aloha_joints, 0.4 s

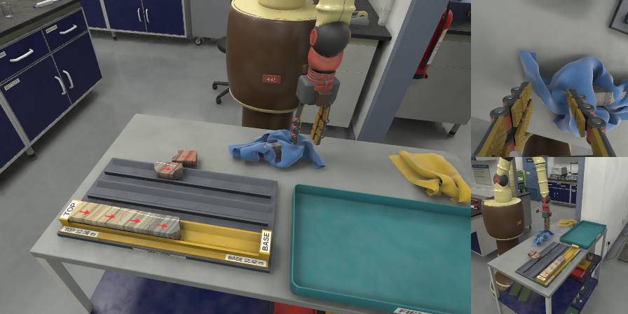R joints -17 25 41 106 -1 8 -2, 431 119 80, 0 0 -100, 34 -94 0, 50. Torso joints 355. Base. Camera 1110 5 583, -74 -9 -67, -15 99 3
[-0.288, 0.430, 0.718, 1.852, -0.016, 0.138, -0.041, 0.38, 0.355, 0.000, 0.000, 0.000]

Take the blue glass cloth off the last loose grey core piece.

[-0.291, 0.520, 0.749, 1.786, -0.036, 0.085, 0.006, 0.38, 0.355, 0.000, 0.000, 0.000]
